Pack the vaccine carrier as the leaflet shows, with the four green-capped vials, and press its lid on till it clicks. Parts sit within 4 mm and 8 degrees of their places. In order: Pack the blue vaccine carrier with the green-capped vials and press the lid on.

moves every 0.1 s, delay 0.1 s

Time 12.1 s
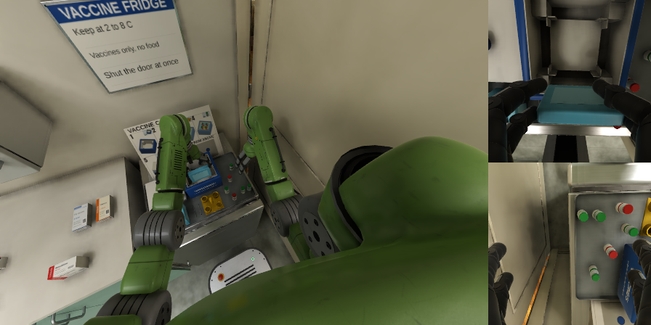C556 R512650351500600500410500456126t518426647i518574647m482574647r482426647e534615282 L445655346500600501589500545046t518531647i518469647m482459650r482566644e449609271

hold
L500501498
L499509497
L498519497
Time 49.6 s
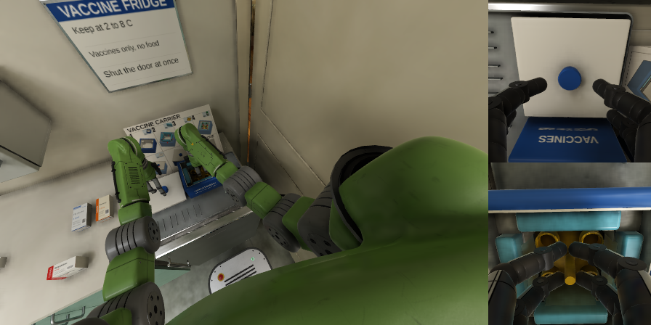C556 R447678359500600500544500410013t518484646i518513645m482516646r482484646e501613303 L399671336500600500457500590047t518531647i518468647m482431647r482551647e432615266

Rm500504501r500496501
Ri500502501m500501500
hold
R501498500
R501497499
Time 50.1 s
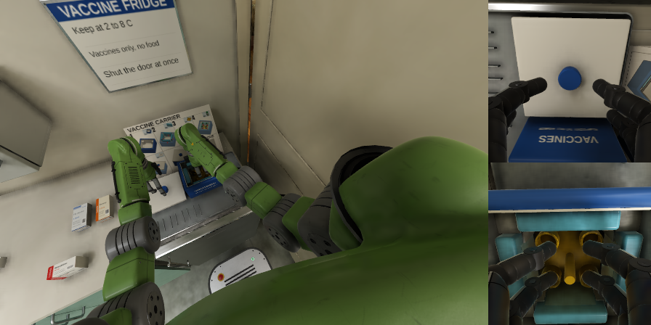C556 R447678359500600500544500410026t518479646i518522647m482521647r482478647e501613304 L399671336500600500457500590047t518531647i518468647m482431647r482551647e431615266

R501489499
R502481499
R505473500500502500500
R511472502500506500500
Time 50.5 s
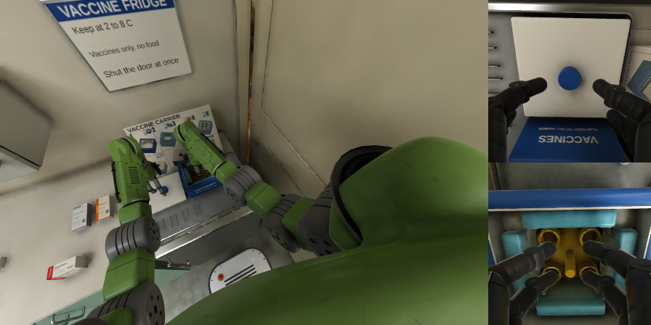C556 R447674359500600500545500410026t518479646i518522647m482521647r482478647e501612303 L399671336500600500457500590047t518531647i518468647m482431647r482551647e432615266

R524480506500512500500
R537490511500519500500
R548498514499525500500
R554503516499528499500
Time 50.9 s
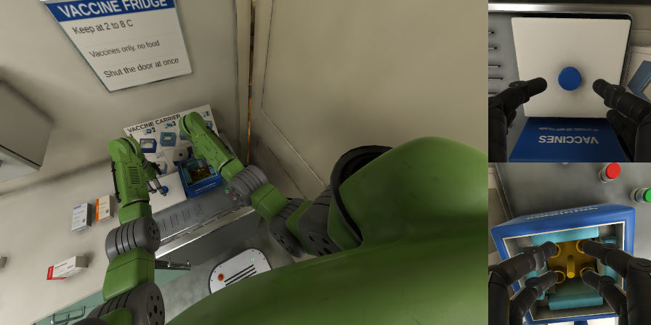C556 R456666362499600500529501404026t518479646i518521647m482521647r482478647e507611303 L400671336500600500457500590047t518531647i518468647m482431647r482551647e432615266

R554511516500528499500
R550517515500526499500
R541519511500521499500
R532518508500516499500
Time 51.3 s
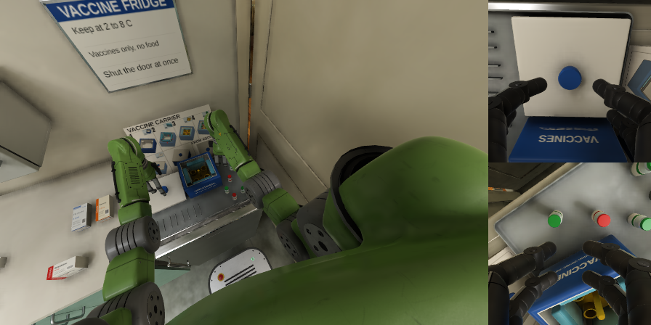C556 R477670369499600500490500401026t518479646i518521647m482521647r482478647e517617303 L399671336500600500457500590047t518531647i518468647m482431647r482551647e431615266

R522513506500511500500
R514508503500508500500
R507503501
hold
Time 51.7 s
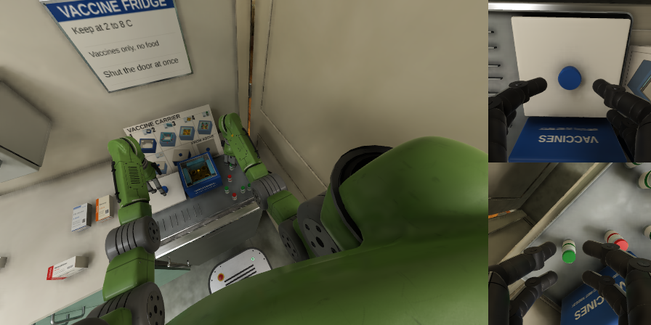C556 R488676372500600500470499404026t518479646i518521647m482521647r482478647e522620302 L399671336500600500457500590047t518531647i518468647m482431647r482551647e431615266

hold
hold
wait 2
R500500499
hold
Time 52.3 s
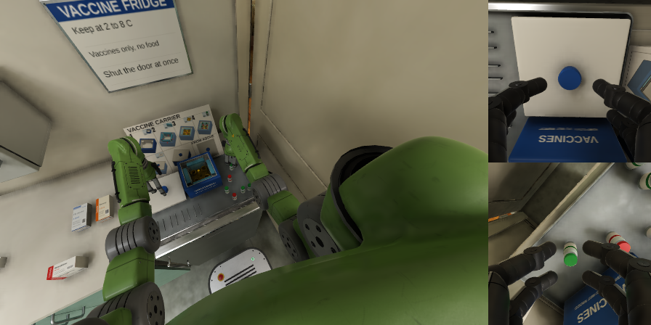C556 R488676372500600500471500404026t518479646i518521647m482521647r482478647e522620302 L399671336500600500457500590047t518531647i518468647m482431647r482551647e431615266

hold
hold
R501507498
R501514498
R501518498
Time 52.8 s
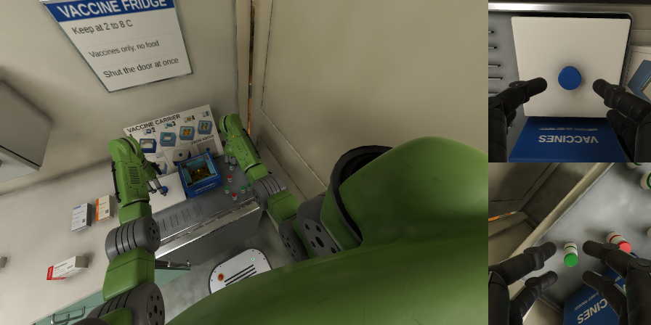C556 R488677372500600500471500404026t518479646i518521647m482521647r482478647e522621302 L399671336500600500457500590047t518531647i518468647m482431647r482551647e431615266

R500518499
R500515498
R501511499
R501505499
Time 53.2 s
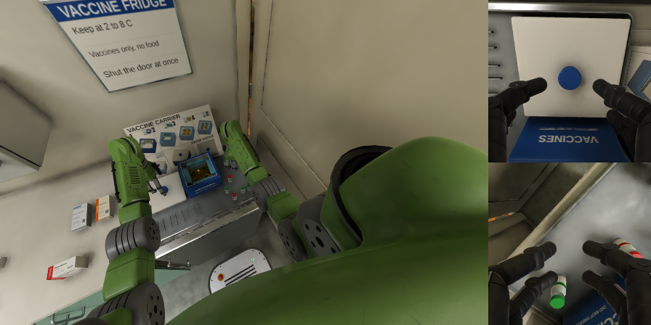C556 R488685371500600500471500404026t518479646i518521647m482521647r482478647e522624302 L399671336500600500457500590047t518531647i518468647m482431647r482551647e431615266

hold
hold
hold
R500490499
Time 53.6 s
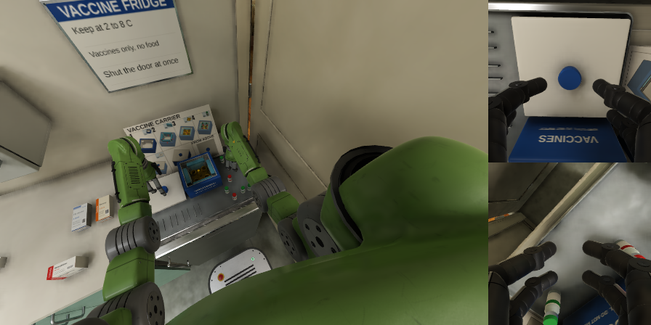C556 R488686372500600500471500404026t518479646i518521647m482521647r482478647e522624302 L399671336500600500457500590047t518531647i518468647m482431647r482551647e431615266

R500480499
R500470499e499487502 Le499500502
R501464499
R501467499
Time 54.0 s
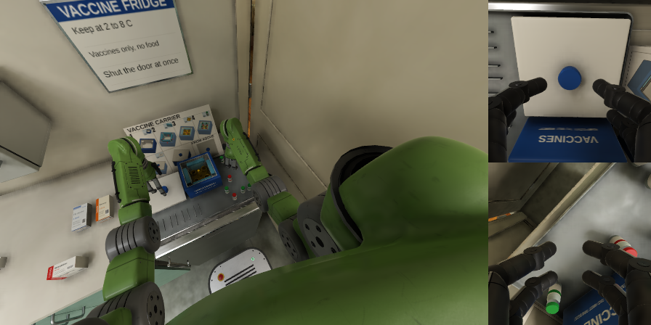C556 R488680371500600500471500404026t518479646i518521647m482521647r482478647e522622302 L399672336500600500457501590047t518531647i518468647m482431647r482551647e431616266

R500477498
R500495499
R500512499
R501518499
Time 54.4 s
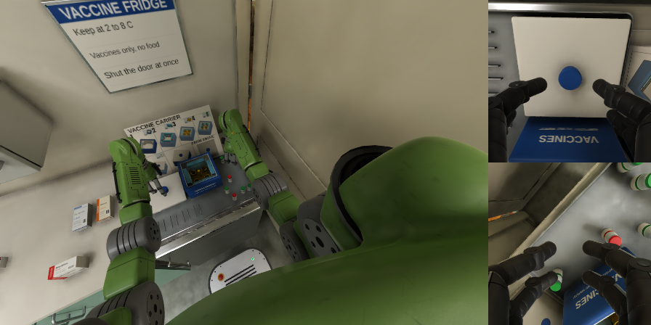C556 R488671371500600500471500404026t518479646i518521647m482521647r482478647e522619302 L399672336500600500457500590047t518531647i518468647m482431647r482551647e431616266

R501514500
R501507499
hold
hold
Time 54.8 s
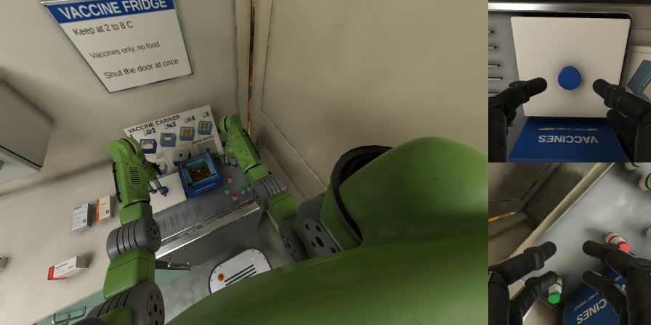C556 R488677371500600500471500404026t518479646i518521647m482521647r482478647e522621302 L399672336500600500457500590047t518531647i518468647m482431647r482551647e431616265

hold
R491499507501498500500
R481500515501496500500
R473499523500493500500
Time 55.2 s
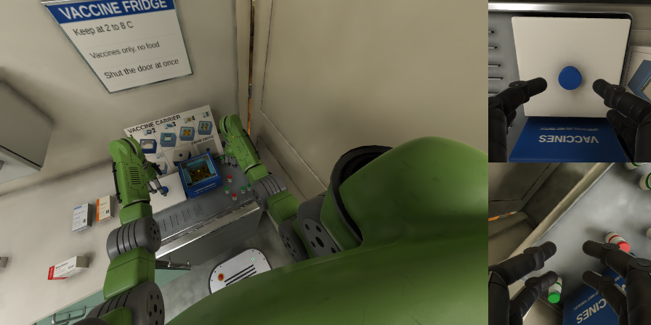C556 R486677373500600500472500404026t518479646i518521647m482521647r482478647e521620303 L399672336500600500457500590047t518531647i518468647m482431647r482551647e431616266

R471499526500492500500
R475498521501493500500
R483498513501496500500
R493498505501498501500
